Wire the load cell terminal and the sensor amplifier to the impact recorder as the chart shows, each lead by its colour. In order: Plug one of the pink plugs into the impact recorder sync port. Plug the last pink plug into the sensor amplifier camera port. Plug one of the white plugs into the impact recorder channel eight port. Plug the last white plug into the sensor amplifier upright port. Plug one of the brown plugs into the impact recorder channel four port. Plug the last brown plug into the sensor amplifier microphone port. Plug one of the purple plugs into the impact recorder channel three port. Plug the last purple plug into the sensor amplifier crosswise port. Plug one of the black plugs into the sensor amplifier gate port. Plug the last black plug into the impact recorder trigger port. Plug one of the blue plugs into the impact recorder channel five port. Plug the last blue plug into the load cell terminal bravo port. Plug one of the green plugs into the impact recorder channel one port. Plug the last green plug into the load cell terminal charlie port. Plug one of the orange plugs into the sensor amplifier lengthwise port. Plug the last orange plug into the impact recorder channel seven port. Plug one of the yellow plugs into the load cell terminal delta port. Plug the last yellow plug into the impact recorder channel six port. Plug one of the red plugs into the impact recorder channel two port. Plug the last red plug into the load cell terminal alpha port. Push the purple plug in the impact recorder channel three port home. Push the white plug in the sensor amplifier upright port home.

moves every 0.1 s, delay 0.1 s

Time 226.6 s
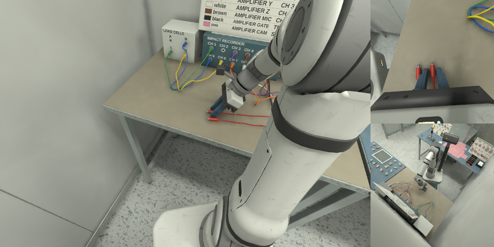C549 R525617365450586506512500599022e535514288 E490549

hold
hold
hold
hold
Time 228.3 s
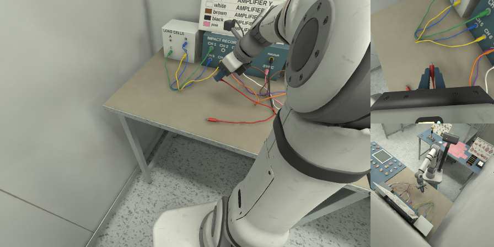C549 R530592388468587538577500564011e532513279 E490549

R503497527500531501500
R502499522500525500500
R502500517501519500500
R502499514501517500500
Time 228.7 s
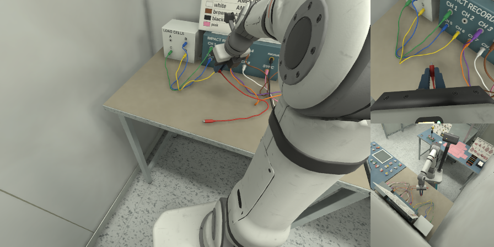C549 R531591398484586548595500530011e531513281 E490549

R502499514500516500500
R501500515500516500500
R502500515500516500500
R502499515500516500500
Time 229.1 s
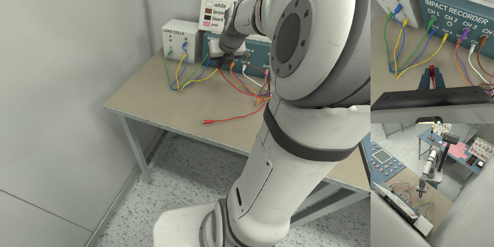C549 R532591404497586551600500507011e531513286 E490549

R502499517500517500500
R503499526500522500500
R506499536501526500500
R508504541501522500500
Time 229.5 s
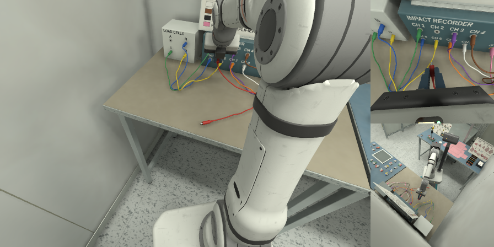C549 R534591416513586549597500475011e529516297 E490549

R510509539501515500500
R510509530501508500500
R508508520
R504503509
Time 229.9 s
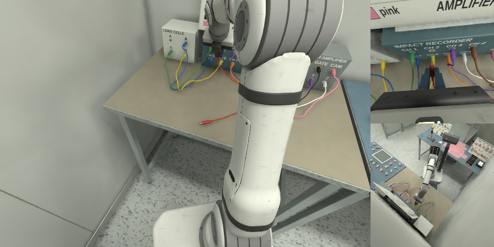C549 R538594429520586547592500461011e529521311 E490549

hold
hold
hold
R500500500
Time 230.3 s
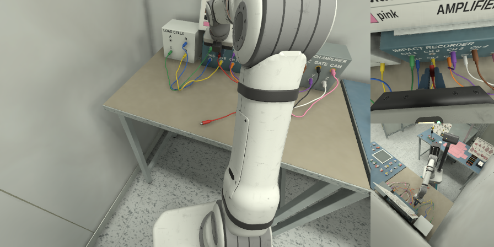C549 R538595430520586548592500461011e529521312 E490549

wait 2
R504499505
R507499510
R508500512
R506500510
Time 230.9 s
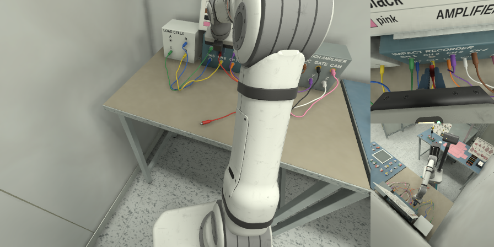C549 R540595433520586547592500461011e530522315 E490549

R505500509
R504501509
R505501510
R505502511
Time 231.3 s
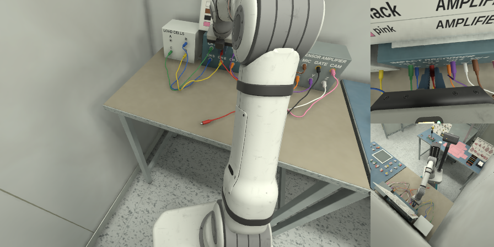C549 R542594436520586547592500461011e530524319 E490549

hold
hold
R502502503
R500501499
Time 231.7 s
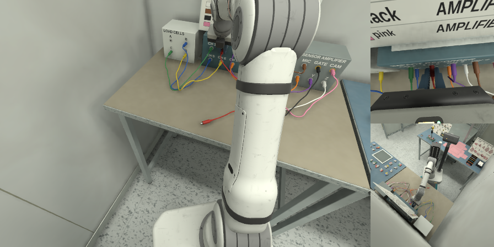C549 R542594437519586546592500461011e531524319 E490549

R500501498
hold
hold
R500500498499500500511
hold
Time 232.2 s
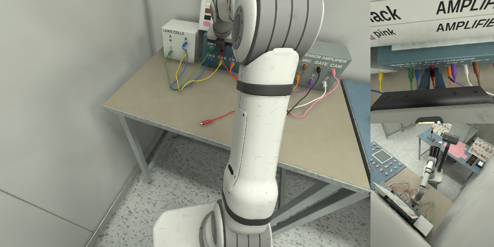C549 R542594436520585548592500462011e530524317 E490549

hold
hold
hold
hold
R498496496
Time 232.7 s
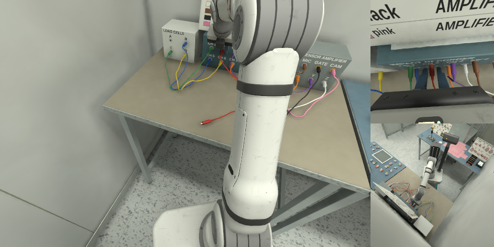C549 R542594436520586547592500462022e530524317 E490549

R496490490
R493484480500496500500
R490482468500489500500
R490486465500484500500
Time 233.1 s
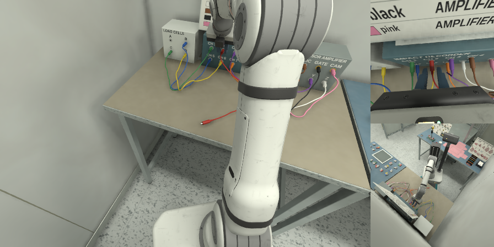C549 R539590430518586548594500466022e530519308 E490549

R493495472500483500500
R495503481499483500500
R496504482499483500500
R497503481500484500500
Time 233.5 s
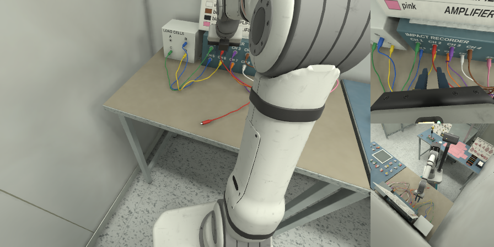C549 R536588418505586551600500491022e531516297 E490549

R497503482500484501500
R497503484499483500500
R496503484500483500500
R496504483500484500500
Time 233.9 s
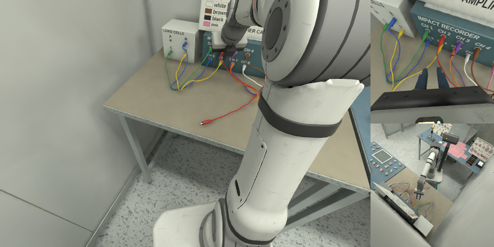C549 R535589411492586551599500516022e532514291 E490549

R497504483500484500500
R497503484500483500500
R497503484499483500500
R497504481499480500500
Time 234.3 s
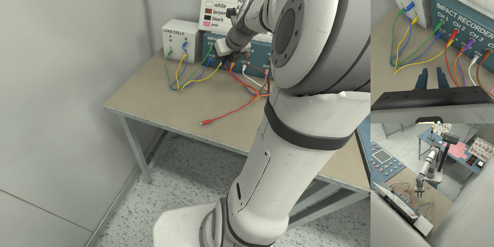C549 R533591403479586547592500540022e533514287 E490549

R496505475500473499500
R495505471500469499500
R494506470499467500500
R495507470499466500500
